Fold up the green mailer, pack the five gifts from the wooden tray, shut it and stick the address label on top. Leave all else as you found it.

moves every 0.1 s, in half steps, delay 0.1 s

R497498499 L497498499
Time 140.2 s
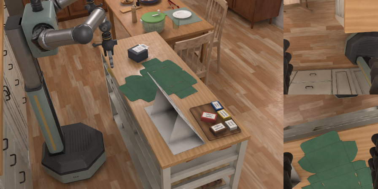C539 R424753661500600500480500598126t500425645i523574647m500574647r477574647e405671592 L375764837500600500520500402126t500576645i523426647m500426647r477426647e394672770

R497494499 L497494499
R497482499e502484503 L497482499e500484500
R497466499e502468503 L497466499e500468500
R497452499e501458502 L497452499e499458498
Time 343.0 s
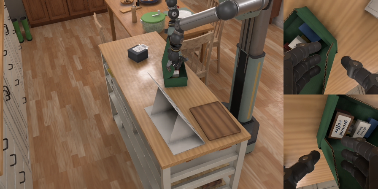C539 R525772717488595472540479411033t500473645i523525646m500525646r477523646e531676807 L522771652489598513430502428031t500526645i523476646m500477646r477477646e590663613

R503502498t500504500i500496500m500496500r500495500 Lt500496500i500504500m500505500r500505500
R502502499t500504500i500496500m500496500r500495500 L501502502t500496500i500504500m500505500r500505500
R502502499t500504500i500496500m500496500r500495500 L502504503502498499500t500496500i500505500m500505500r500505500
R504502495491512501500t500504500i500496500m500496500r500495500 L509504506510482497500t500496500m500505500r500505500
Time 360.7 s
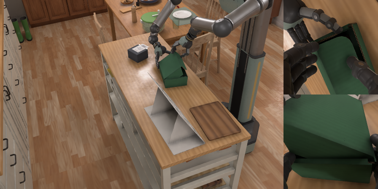C539 R518797712540532414409521466126t500430645i523571646m500574645r477574644e544719808 L537777704453585523577552464050t500537646i523473645m500470647r477469646e587690618

R501498506501484497500i500496501m500490503r500487504 L498516489502498511500
Rm500490503r500486504 L508524490507498519500r500502500
R513498502i500496501m500489503r500486504 L512528493509498523500m500501500e541540468
Ri500496501m500489503r500486504 L511528495510496524500t500496500e540538473
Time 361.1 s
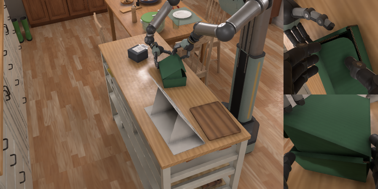C539 R516797713547532418412522458124t500430645i523569646m500571645r477571646e540716799 L539781704445579527571562466041t500532644i523476645m500472646r477472646e593696612

Rm500489503r500485503 L507530496510496524500
Ri500497501m500489503r500486503 L505530492509498523500i500495502m500499500
Rm500489503r500486503 L498520489505498516500r500499500
Lt500501501i500499501m500501500r500501500
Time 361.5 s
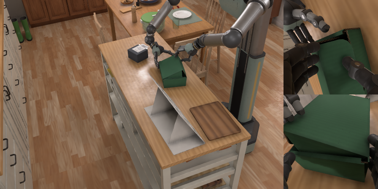C539 R516797714547532418412522459122t500430645i523567647m500570646r477569646e540716799 L541785704435569532563572471038t500527643i523473646m500472646r477472646e599702609

Rm500489503
Ri500499501r500485504 Lt500504501
Rm500488503 L489506493m500502500
L493496493
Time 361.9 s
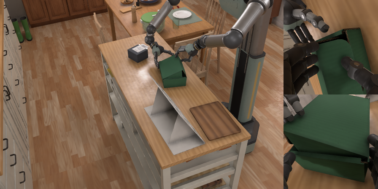C539 R516797714547532417412523459122t500430645i523567647m500569646r477569646e540716799 L541785704434569532562573472038t500527643i523472646m500471646r477473646e600703609

L498486492498500504500t500504502i500500501r500499500
Rm500489503r500486503 L499476494499502503500i500496501m500498501r500497501
Ri500501499 L498474497t500501501m500498500r500497500
Ri500502499r500492501 L492480498t500500501i500496500m500497500
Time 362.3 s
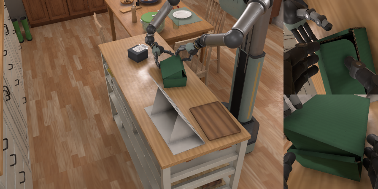C539 R517797714547532418412523458114t500430645i523566647m500562648r477562648e540716799 L542782703435569532562573471044t500533645i523472647m500471647r477471647e601700607

Rm500497501r500495501 L482486497
Rm500499501r500496501 L477496497499500503500t500499500m500499500r500499500
Rm500500501r500498500 L482506497e490496506
Rm500501500r500499500 L489506497t500497499
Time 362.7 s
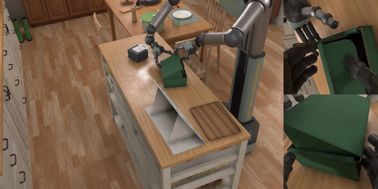C539 R517797714547531418412523458116t500430645i523568647m500563648r477562648e540716799 L538781703434568532562573471046t500534645i523470646m500470646r477470646e600699607

Rr500499500
Rm500500499r500499500
Rm500500499r500499500 Lt500498500
Rm500500499r500499500 L498500497t500498500
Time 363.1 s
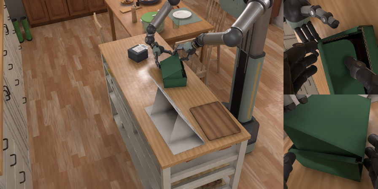C539 R517797714548531418412523458118t500430645i523568647m500566647r477565647e540716799 L538781703434568532562573471045t500533645i523470646m500470646r477470646e599699608

Rm500500499r500500501 L501508495499504503500
Rm500501500 L506516491499506503500t500498500
Rr500500501 L508518490501506502500
Rr500499500 L507520493501506502500
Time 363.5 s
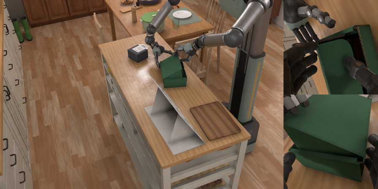C539 R517797714548531418412523458120t500430645i523568647m500568646r477567647e540716799 L539784702435568535560573469044t500531645i523468646m500470646r477470646e601700607

L506522494i500501500
L506520494500500504500
Rr500499500 L504512495i500502500
Lt500501500
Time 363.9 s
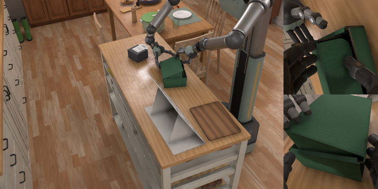C539 R517797714548531418412523458120t500430645i523568647m500568647r477567647e540716799 L541788702435567536559574469044t500531645i523468647m500470646r477470646e602703607

Li500503500
Rr500499500 L498502497
L498502497497500499500i500504500
L501500495493500488500
Rr500499500 L501498490488500477500e468462513
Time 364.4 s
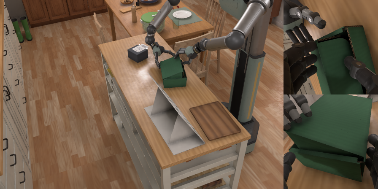C539 R517797714548531418412523458121t500430645i523568647m500568647r477568647e540716799 L541788702435567536559574468045t500532645i523469647m500470646r477470646e602703607

Rr500499500 L500498488483500473500e457458522
Rr500499500 L500498488482498471500e452462529
Rr500499500 L503500486482498471500i500504499e451466539
Rr500500501 L504500488482498471500i500505499
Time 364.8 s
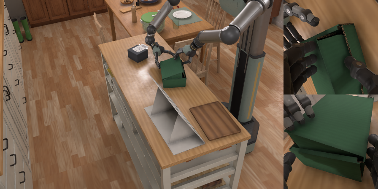C539 R517797714548531418412523458121t500430645i523568647m500568647r477568646e540716799 L541788700449581528572559462045t500532645i523468647m500470646r477470646e595696611

Rr500500501 L506504491485498476500
L507506496490500483500i500506499
Rr500500499 L506510499492500486500
Rr500500499 L506508499493500488500
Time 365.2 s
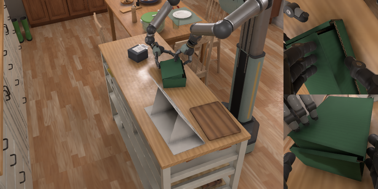C539 R517797714548531418412523458121t500430645i523568647m500568647r477568647e540716799 L542789698463591520581542458045t500532645i523468647m500470646r477470646e587691618

L506508499493500488500
L506510499493500488500
L504512500494500490500i500505500
L504512500495500491500
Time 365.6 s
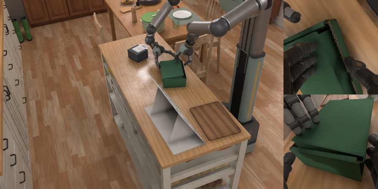C539 R517797714548531418412523458121t500430645i523568647m500568647r477568646e540716799 L543791698472595515584532456045t500532645i523469646m500470646r477470646e584691622

L504510500496500493500
L503510498496500493500
L503510498496502493500
L504510500496502493500i500503499
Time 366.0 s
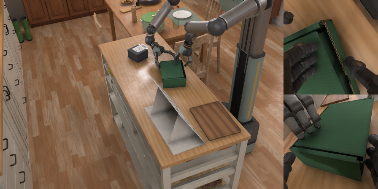C539 R517797714548531418412523458121t500430645i523568647m500568647r477568646e540716799 L543794698477597512586526456045t500532645i523471647m500470646r477470646e582691626

L504508500497500495500i500502499
Li500501500
Li500498500
Li500497500
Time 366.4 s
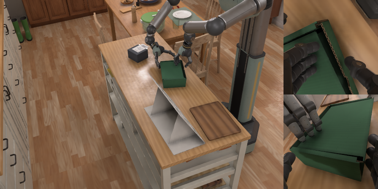C539 R517797714548531418412523458121t500430645i523568647m500568647r477568646e540716799 L543795698481598510586522455045t500532645i523473646m500469646r477469646e580692628

Rt500501500i500499500r500498500 Li500500501
R496484509t500505500i500496500m500496500r500495500 L503482498t500496500i500504500m500504500r500504500
R486464523t500508500i500492500m500492500r500491500 L503456498t500493500i500508500m500508500r500507500
R485434540500500504500t500511500i500490500m500490500r500489500 L497434495498510501500t500490500i500511500m500510500r500510500e496452493
R492408556501500506500t500510500i500489500m500489500r500489500 L489424490494526501500t500488500i500510500m500511500r500511500
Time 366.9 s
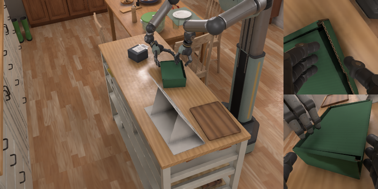C539 R515793716548531418412523458112t500434645i523564647m500564647r477563646e539714802 L544791697481598510586522455040t500530645i523475646m500472647r477472646e580689627

R488420573504502521500t500508500i500489500m500489500r500489500e509426595 L482438483488542503500t500490500i500504500m500505500r500510500
R481456584505502544500t500506500i500489500m500489500r500489500 L477468477486552504500t500495500i500504500m500505500r500505500
R476482587508504559500t500506500i500489500m500489500r500489501 L472486473485558502500i500500501m500501500r500501500
R472494585509504560500t500507500i500489500m500489500r500488501 L473492472485558502500t500497499i500503500m500503500r500501500
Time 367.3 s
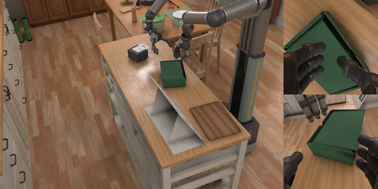C539 R512779731540542418409508459089t500444645i523550647m500551647r477550646e542699823 L539779694481598508569519430020t500519645i523483646m500481647r477483646e579678626

R474498584509504560500t500508500i500488500m500488500r500488500 L474492473486558504500t500498500i500501500r500502500e495468510
R476500583510504562500t500509500i500488500m500488500r500488500 L474492473486560504500i500502500m500501500r500501500
R477500582510504562500t500510500i500488500m500488500r500488500 L474492473486560504500t500501500
R476498580509504560500t500510500i500488500m500488500r500488500e551472553 L474492473486558504500t500499500i500501500m500501500
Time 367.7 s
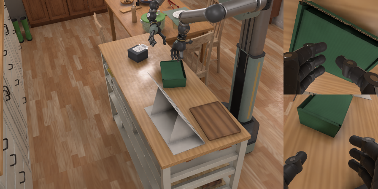C539 R505779750513560421413468462069t500451645i523537647m500538647r477536647e553690841 L533778688483598505531510406016t500517645i523485647m500484647r477484646e579672628

R476500580509504560500t500510500i500489500m500489500r500495500 L475494471484558505500i500500499r500501500
R474498577509504560500t500510500i500495500m500495500r500495500 L476494472484558505500t500499500
R475502574510504559500t500511500i500496500m500496500r500496500 L476494472486558504500i500499500
R472504573509506560500t500512500 L475492471486558504500
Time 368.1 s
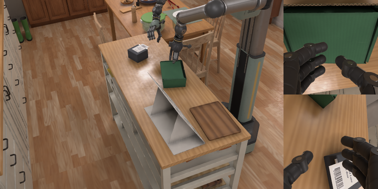C539 R497779770478563426439432460044t500463645i523525647m500525647r477526647e568685855 L526776681481598502481498402014t500517645i523486646m500485646r477485646e578666630

R468524559508506556500t500501500r500499500 L474492469486560504500e499472510
R465548538506504548500t500504499i500497499m500496499r500497499 L475492471486558504500e500478507
R467558508504502530500t500502500i500499500m500499500r500499500 L476492468486558504500e502498496
R476552484t500505500i500501500 L476492468486558504500e504506491
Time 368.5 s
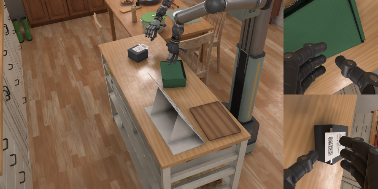C539 R490785782454555430465417457036t500469645i523523647m500523647r477523647e570688855 L521775676479598500445489417014t500517645i523485647m500485646r477485646e578662631

R488532477499500503500t500505500i500501500r500501500 L476494468484558505500e504508491
R500512488t500503499i500499500m500499500r500499500 L478494471484558505500e501504497
R505500497t500502500i500501500m500501500r500501500 L479496473486558504500e497494507
Ri500501500 L478494476486558504500e496490509
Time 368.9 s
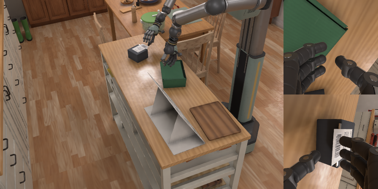C539 R486793779451553430470415457031t500474645i523523646m500522647r477523647e565694850 L514774669476597499416479451014t500517645i523485647m500485646r477485646e579662629

Rt500501500i500501500m500501500r500501500 L478494476486556504500e498504501
Rt500501500 L479494478486550504500e501506497
L487496482490534503500
L496496493497514502500
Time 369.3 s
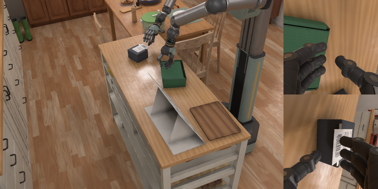C539 R486793779451553430470415457031t500475645i523523646m500523647r477523647e565694850 L508773664473596499404473495014t500517645i523485647m500485646r477485646e579661629

hold
L504496500500500500500
hold
hold
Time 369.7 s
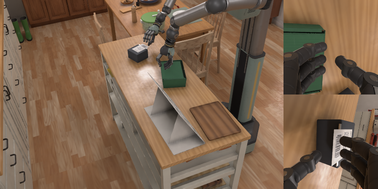C539 R486793779451553430470415457030t500475645i523523646m500523647r477523647e565693850 L508773664473596499404473498014t500517645i523485647m500485646r477485646e579661629

hold
hold
R503498498
R503498498
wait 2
R492502486t500502500i500498500m500497500r500498500
R480506475t500505500i500495500m500495500r500495500
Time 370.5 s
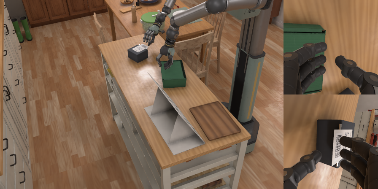C539 R486793779451553430470415457030t500475645i523523646m500523647r477523647e565694850 L508773664473596499404473498014t500517645i523485647m500485646r477485646e579661629

R475504471m500495500
R477500474t500505500i500495500m500495500r500495500
R487498482t500505500i500495500m500495500r500495500
Rt500501500i500499500m500499500r500499500
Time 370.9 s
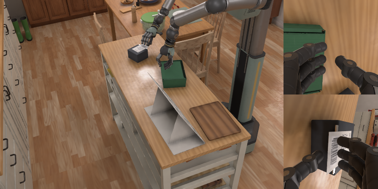C539 R481794773451553430470415457021t500480645i523519646m500518647r477519647e561696846 L508773663473596499404473498014t500517645i523485647m500485646r477485646e579661629

Rt500504499i500498499m500498499r500498499 L504498500
Rt500501500i500499500m500499500r500499500
Rm500499500
Rt500504499i500498500m500497500r500498500
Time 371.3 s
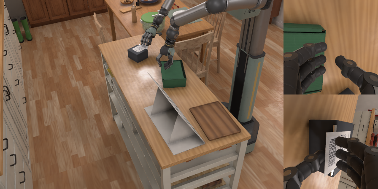C539 R480794773451553430470415457015t500483644i523516646m500515646r477516646e560697846 L508773664473596499404473498014t500517645i523485647m500485646r477485646e579661629

Rt500502500i500498500r500498500
Rt500504500i500496500m500495500r500495500
Ri500496500m500496500
Rt500504500i500496500m500496500r500495500
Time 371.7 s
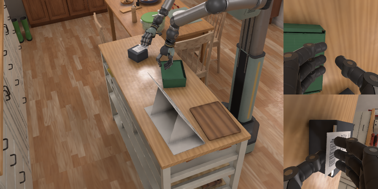C539 R480794773451553430470415457010t500485644i523514646m500513646r477514646e560697846 L508773664473596499404473498014t500517645i523485647m500485646r477485646e579661629

Rt500504500i500496500m500495500r500495500
Ri500496500m500495500r500495500
Rt500504500i500496500m500495500r500495500
Rt500499500i500495500m500500499
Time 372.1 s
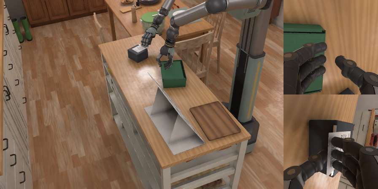C539 R480794773451553430470415457002t500489645i523509646m500508647r477508647e560697846 L508773664473596499404473498014t500517645i523485647m500485646r477485646e579661629

R504488502t500501500i500500499m500499500r500499500
R509470506t500504498i500499499m500497499r500498499
R514450515498500504500t500505498i500500499
R520434525491500508500i500498500m500497499r500498499
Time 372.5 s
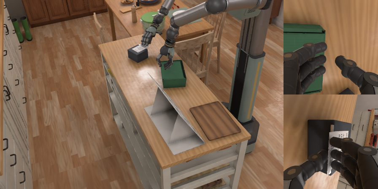C539 R481790774451552430470415457000t500489645i523507646m500506647r477506647e563693849 L508773664473596499404473498014t500517645i523485647m500485646r477485646e579661629

R523424526484500512500
R524420520479502515500i500499500
R531434493481506514500m500497499
R541466452486512508500
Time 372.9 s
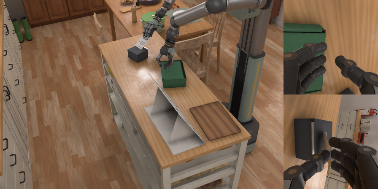C539 R485776779446541426477409467000t500491644i523506646m500506647r477504646e570688855 L508773664473596499404473498014t500517645i523485647m500485646r477485646e579661629

R545490421493516504500
R547500413498518501500e478520483
R548502410500518500500
R549500407501518502500
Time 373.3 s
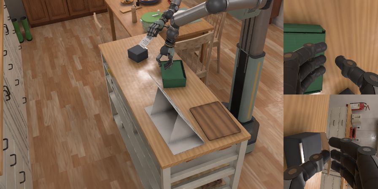C539 R495772762436534431477406475000t500491644i523506646m500506647r477504646e569691854 L508773663473596499404473498014t500517645i523485647m500485646r477485646e579661629

R549502404500518500500
R547500404498520501500
R547500404500520500500e456570435
R546502406501518502500e459580422
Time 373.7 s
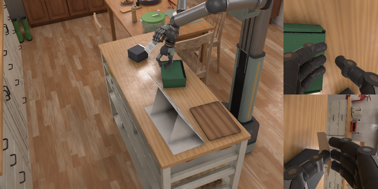C539 R503772744428534440474406478000t500491644i523506646m500506647r477504646e563701847 L508773664473596499404473498014t500517645i523485647m500485646r477485646e579661629

R545504409501518502500e468590409
R547504408500520500500e480600398
R545502409500520500500
R545504409499518503500e527616383
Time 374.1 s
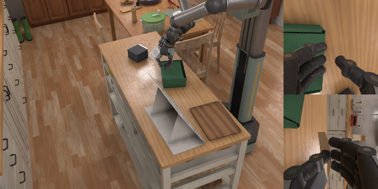C539 R514773722419534452470406482000t500491644i523506646m500506647r477504646e556725821 L508773664473596499404473498014t500517645i523485647m500485646r477485646e579661629

R545504409499518503500e563624384
R544504410500520500500e589618380
R542500411500520500500e603602374
R541496410501520502500e620584371
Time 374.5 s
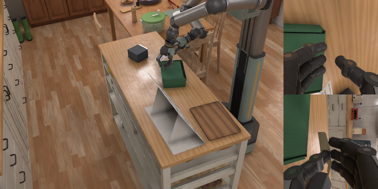C539 R522775705414535462468406486000t500491644i523506646m500506647r477504646e568745803 L508773664473596499404473498014t500517645i523485647m500485646r477485646e579661629

R537498419501518502500e623562378
R531502436501516502500e604536402
R522502459499510503500e570518434
hold
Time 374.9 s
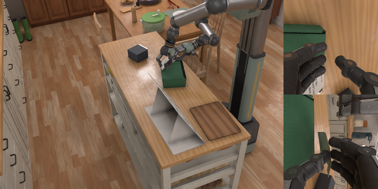C539 R530775686410535475467406490000t500491644i523506646m500506647r477504646e596760775 L508773663473596500404473498014t500517645i523485647m500485646r477485646e579661629

hold
R499498505500500500500
R501498502
hold
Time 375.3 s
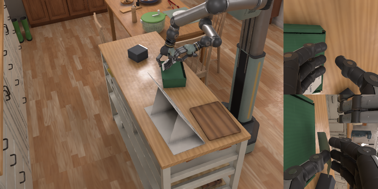C539 R530775686409534476467406491000t500491644i523506646m500506647r477504646e596760774 L508773663473596500404473498014t500517645i523485647m500485646r477485646e579661629

R503506501e507500500
R503520501e522504505
R507530500501498497500e533506504 L503504512
R510532501500498493500e538506500 L503514531
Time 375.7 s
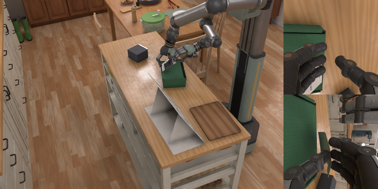C539 R530777685409534476467406491000t500491644i523506646m500506647r477504646e599760774 L508773663473596500404473498014t500517645i523485647m500485646r477485646e579661629

R514532501503500486500e542504493 L502524553e482532528
R518530499506500480500t500502500e546504484 L502536572500502500500e477550535
R521528499508500474500e546502476 L503544582
R519526500507500470500m500496499e545498470 L503546582
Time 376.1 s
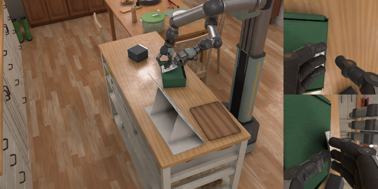C539 R533785685413544476458410488000t500491644i523506646m500506647r477504646e608761773 L508778674473596500404473499014t500517645i523485647m500485646r477485646e576667634

R514518501506500475500i500499500m500496498e533496473 L506546564
Rr500499500e514498484 L508546533
R503500501501500497500t500503499 L508540509
L507530500
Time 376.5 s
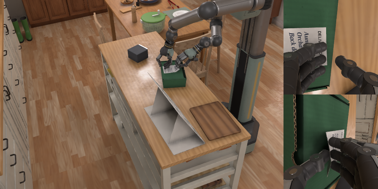C539 R536789685422558479444419484000t500491645i523506646m500506647r477504646e616761769 L509789687474596500404474499014t500517645i523485647m500485646r477485646e572676644

L507518500
hold
L503510501
Li500496502m500496502r500497502
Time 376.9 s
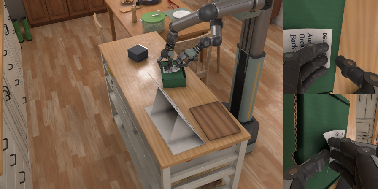C539 R536789685422559479444419484000t500491645i523505646m500506646r477503646e616761768 L510792687473596500404473499011t500517645i523488645m500488645r477487645e571678644

hold
Li500495502m500495502r500496502
Lm500495503r500495503
R498500501 Li500494503m500494503
